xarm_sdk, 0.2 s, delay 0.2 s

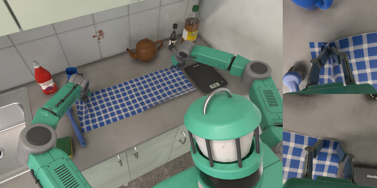R 736 -297 16, 41 1 -91, 2 -100 0, 38. L 715 257 15, 36 0 -93, 2 -100 0, 3. Base. Camera 12 226 884, 55 -24 -80, -40 -92 0
right.set_servo_cartesian([735.5, -296.6, 16.4, -179.8, -24.1, 0.8])
right.set_gripper_position(278)
left.set_servo_cartesian([715.1, 256.7, 14.7, 179.8, -21.2, 1.0])
left.set_gripper_position(25)
base.move(0.0, 0.0, 0.0)

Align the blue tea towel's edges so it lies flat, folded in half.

right.set_servo_cartesian([736.2, -304.0, 13.6, -179.8, -24.1, 0.8])
right.set_gripper_position(295)
left.set_servo_cartesian([715.4, 256.4, 13.3, 179.9, -21.1, 1.0])
left.set_gripper_position(0)
base.move(-0.1, -0.2, 0.0)
